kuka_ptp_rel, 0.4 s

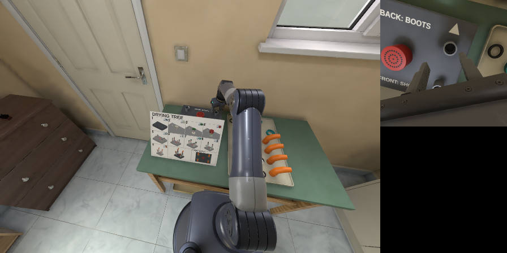R joints -7 64 44 5 62 -24, 717 92 131, 16 9 -98, 48 -88 0, 58. Torso joints 508. Base. Head 10 51. Camera 17 167 769, 63 11 -77, 17 -99 0

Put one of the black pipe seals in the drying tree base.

PTP_REL {A1 10.43, A2 5.18, A3 -3.05, A4 15.17, A5 -0.72, A6 -41.73}
